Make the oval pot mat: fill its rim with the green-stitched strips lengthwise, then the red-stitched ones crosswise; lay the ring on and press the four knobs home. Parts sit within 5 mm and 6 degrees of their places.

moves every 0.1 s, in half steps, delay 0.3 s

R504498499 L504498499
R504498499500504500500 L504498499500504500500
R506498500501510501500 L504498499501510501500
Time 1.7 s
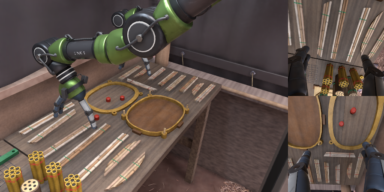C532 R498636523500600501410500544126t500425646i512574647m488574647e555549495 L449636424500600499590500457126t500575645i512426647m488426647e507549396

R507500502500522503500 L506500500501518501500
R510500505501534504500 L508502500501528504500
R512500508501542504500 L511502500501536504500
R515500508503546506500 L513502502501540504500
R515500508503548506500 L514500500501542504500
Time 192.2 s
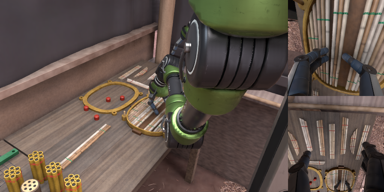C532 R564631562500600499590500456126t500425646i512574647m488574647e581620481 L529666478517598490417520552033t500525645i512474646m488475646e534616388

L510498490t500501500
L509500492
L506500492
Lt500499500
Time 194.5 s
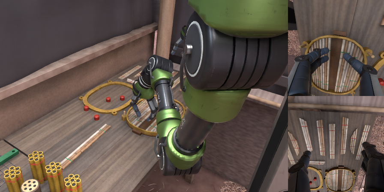C532 R564631562500600499590500456126t500425646i512574647m488574647e581620481 L506657458508600496414509551036t500527646i512474646m488474646e529625369

L395506423503500506500
L389504431503500506500
L384502444503500506500
L383502448503498506500
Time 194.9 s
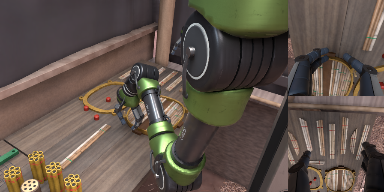C532 R564631562500600499590500456126t500425646i512574647m488574647e581620481 L491658445506600498414506550036t500527646i512474646m488474647e527628359

L383502451503498506500
L383506451503498506500
L391512454501498507500
L408522460
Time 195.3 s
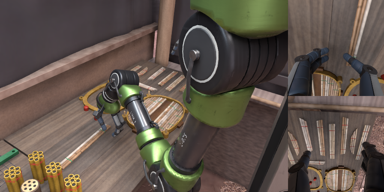C532 R564631562500600499590500456126t500425646i512574647m488574647e581620481 L472659437503600499413503550036t500527646i512474646m488474647e524628356

L437530471501500504500
L468534483
L489526491
L499516496
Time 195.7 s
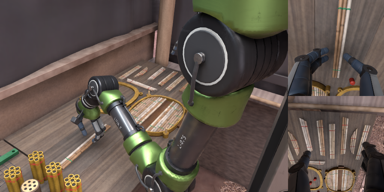C532 R564631562500600499590500456126t500425646i512574647m488574647e581620481 L457662431501600500413501549036t500527646i512474646m488474647e521628355

L500506497
hold
hold
hold
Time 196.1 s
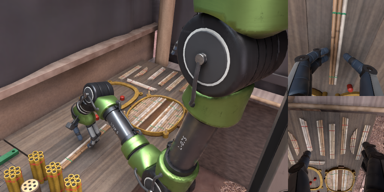C532 R564631562500600499590500456126t500425646i512574647m488574647e581620481 L455665430500600500413500550036t500527646i512474646m488474647e521628354

hold
hold
L501496499
hold
hold
L499498499
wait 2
